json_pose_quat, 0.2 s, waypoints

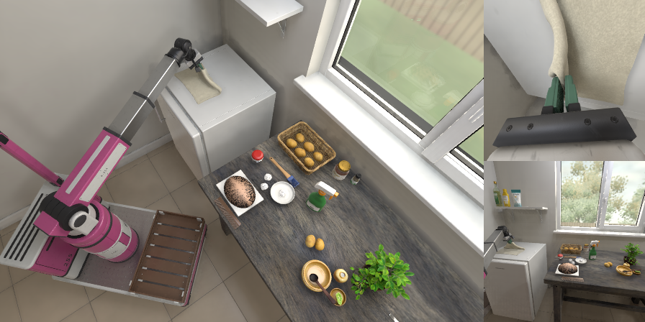R 302 936 111, 27 26 -93, -66 -65 -37, 7. Camera 771 -252 1200, -9 49 -87, 98 18 0
{"arm": {"position": [0.302, 0.936, 0.111], "rotation": [0.176, -0.906, 0.379, -0.074], "gripper": 0.007}}

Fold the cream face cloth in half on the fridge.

{"arm": {"position": [0.291, 0.927, 0.102], "rotation": [0.215, -0.897, 0.375, -0.090], "gripper": 0.006}}
